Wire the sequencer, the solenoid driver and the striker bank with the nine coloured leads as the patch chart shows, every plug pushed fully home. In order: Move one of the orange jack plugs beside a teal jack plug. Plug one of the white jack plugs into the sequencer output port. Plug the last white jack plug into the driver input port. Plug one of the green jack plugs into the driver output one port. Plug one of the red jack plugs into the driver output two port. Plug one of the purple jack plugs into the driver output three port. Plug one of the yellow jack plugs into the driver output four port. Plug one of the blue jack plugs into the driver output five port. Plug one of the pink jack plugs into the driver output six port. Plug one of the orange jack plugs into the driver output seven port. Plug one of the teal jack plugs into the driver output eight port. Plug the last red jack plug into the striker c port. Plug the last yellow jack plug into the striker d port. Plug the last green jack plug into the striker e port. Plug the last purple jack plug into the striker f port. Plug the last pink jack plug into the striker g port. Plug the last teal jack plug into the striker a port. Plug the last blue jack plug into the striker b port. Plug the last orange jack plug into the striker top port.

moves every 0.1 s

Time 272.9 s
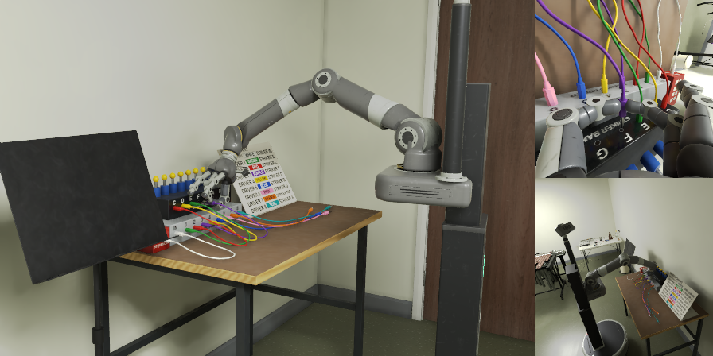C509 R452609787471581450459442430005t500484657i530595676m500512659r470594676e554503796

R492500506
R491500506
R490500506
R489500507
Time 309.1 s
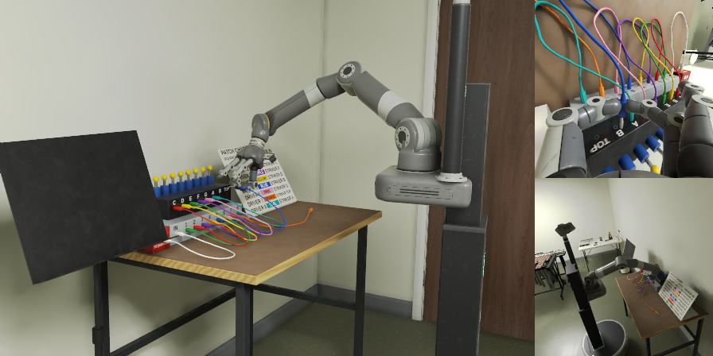C509 R475602814470582452456443431005t500483657i530596676m500511659r470605672e579497812

R480529508498494502500
R487516506
R494507504501500501500
hold
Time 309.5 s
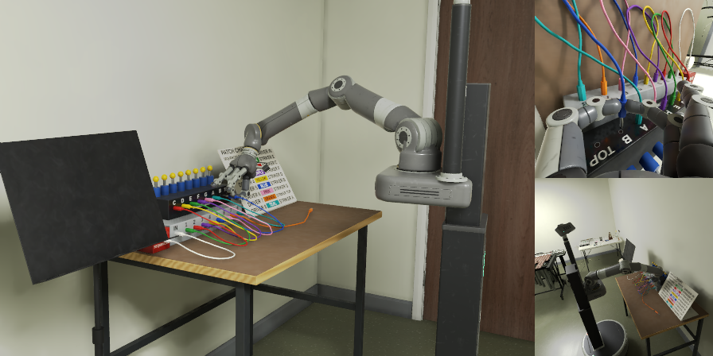C509 R470608816471581449460442429005t500483657i530595676m500511659r470605672e571509814

hold
hold
R499499501
R496500503
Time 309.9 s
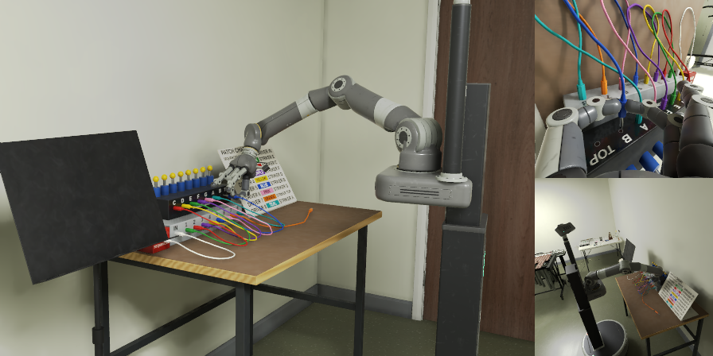C509 R470608816471581450460442429005t500483657i530595676m500511659r470605672e571509814

R494501504
R492500505
R491499506
R490500506
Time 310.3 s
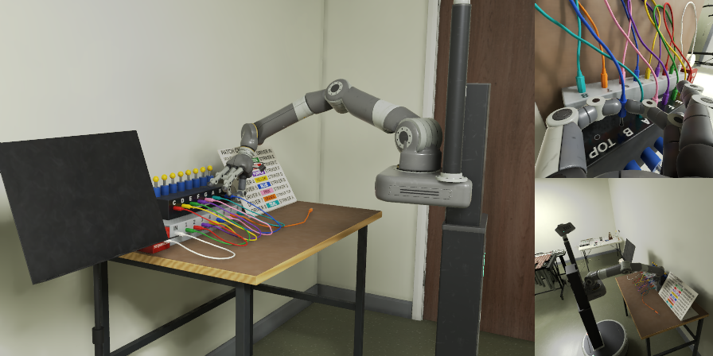C509 R466608818471581450460442429005t500483657i530595676m500511659r470605672e568513813

R489500506
R489499507
R488499507
R489500507
